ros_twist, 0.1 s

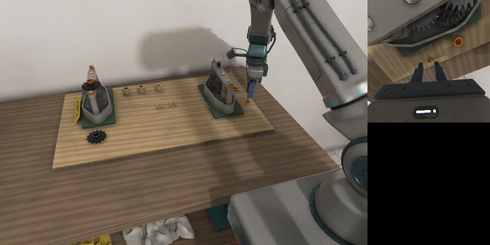R 608 -56 57, -1 0 -100, 92 -39 -1, 28. Base. Camera -132 403 613, 74 -20 -64, -27 -96 -1

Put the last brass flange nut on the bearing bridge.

twist: {linear: {x: 0.000, y: 0.000, z: 0.000}, angular: {x: 0.00, y: 0.00, z: 0.00}}
gripper: {position: 0.029}
cmd_vel: {linear: {x: 0.000, y: 0.000}, angular: {z: 0.00}}
